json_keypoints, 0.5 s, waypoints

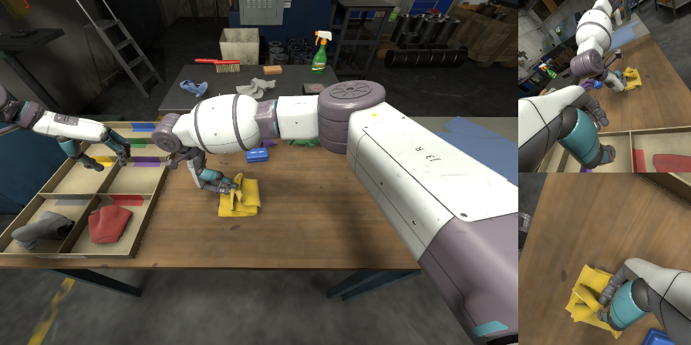R 592 94 865, -11 -90 -43, 6 43 -90, 1, tips 22 48 152, 30 70 154, 6 68 153. L 585 431 994, 0 0 -100, -42 91 0, 40, tips 21 -28 153, 30 -88 154, 6 -88 155. Base. Head 0 50. Camera 204 0 1410, 64 0 -77, 0 -100 0
{"right": {"points": [605.8, 201.0, 916.2, 591.4, 89.0, 874.1, 592.7, 98.0, 855.1], "thumb": [21.7, 47.7, 152.4], "index": [29.5, 70.0, 153.8], "middle": [5.6, 68.5, 152.8]}, "left": {"points": [584.9, 431.9, 1114.2, 572.6, 458.5, 994.1, 597.8, 404.4, 994.3], "thumb": [21.2, -27.9, 153.4], "index": [29.8, -87.8, 154.3], "middle": [5.6, -88.4, 154.7]}, "base": [0.0, 0.0, 0.000], "head": [0.001, 0.879]}

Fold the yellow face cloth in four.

{"right": {"points": [599.2, 211.8, 912.0, 591.7, 103.0, 860.9, 592.5, 112.9, 843.5], "thumb": [24.4, 72.4, 142.0], "index": [29.2, 53.5, 147.1], "middle": [6.6, 62.6, 149.9]}, "left": {"points": [584.8, 432.2, 1114.1, 572.5, 458.9, 994.0, 597.8, 404.6, 994.2], "thumb": [21.5, -28.2, 153.4], "middle": [5.7, -87.8, 154.6]}, "head": [-0.001, 0.878]}
